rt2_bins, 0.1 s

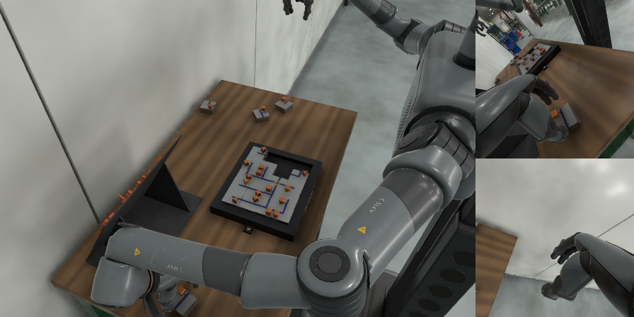R 532 -459 294, 0 0 -100, 94 -35 0, 52, tips 17 13 124, 27 81 125, 6 81 124, -13 40 66. L 467 485 57, 0 0 -100, 23 97 0, 56, tips 17 -10 123, 27 -83 125, 6 -83 124, -13 -40 66. Base. Camera 194 770 836, 30 -65 -70, -91 -41 -1

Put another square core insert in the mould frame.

0 128 128 128 128 128 128 117 128 128 128 128 128 128 128 128 128 128 128 128 128 129 120 128 128 128 106 128 128 128 128 128 128 128 128 128 128 128 128 128 128 128
